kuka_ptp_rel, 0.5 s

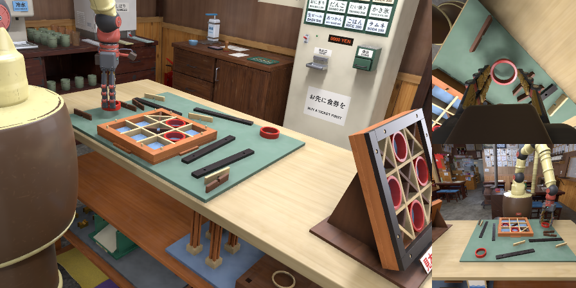R joints -24 12 48 92 1 28 -112, 488 203 65, 0 0 -100, 70 71 0, 67. Torso joints 282. Base. Camera -249 -889 507, 71 56 -42, 65 -76 8

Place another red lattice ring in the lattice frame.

PTP_REL {A1 9.94, A2 -6.17, A3 0.01, A4 5.84, A5 -0.44, A6 0.56, A7 -9.49}
GRIP(59.3)
